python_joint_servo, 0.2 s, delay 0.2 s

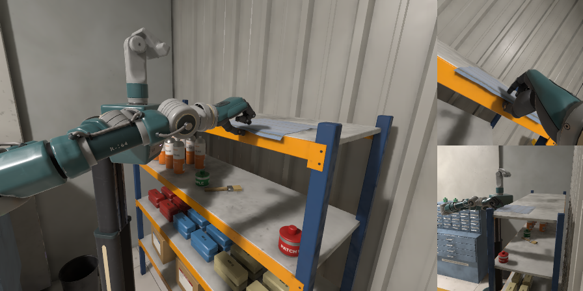R joints 138 97 -121 135 113 -17 -14, 444 -163 1405, 57 56 -60, 43 42 80, 11, tips 15 28 124, 16 64 125, 6 43 74, -10 40 66, -21 39 59. Torso joints 873. Camera 427 -751 1490, -9 97 -24, 99 10 3
arm.servo_j([2.414, 1.696, -2.107, 2.351, 1.977, -0.290, -0.248])
arm.gripper.move(0.011)
arm.move_thumb(0.015, 0.028, 0.124)
arm.move_index(0.016, 0.064, 0.125)
arm.move_middle(0.006, 0.043, 0.074)
arm.move_ring(-0.010, 0.040, 0.066)
arm.move_little(-0.021, 0.039, 0.059)
torso.move(0.873)

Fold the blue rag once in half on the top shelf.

arm.servo_j([2.421, 1.709, -2.098, 2.352, 1.992, -0.307, -0.258])
arm.gripper.move(0.004)
arm.move_thumb(0.015, 0.033, 0.124)
arm.move_index(0.016, 0.061, 0.125)
arm.move_middle(0.006, 0.044, 0.075)
arm.move_ring(-0.010, 0.040, 0.067)
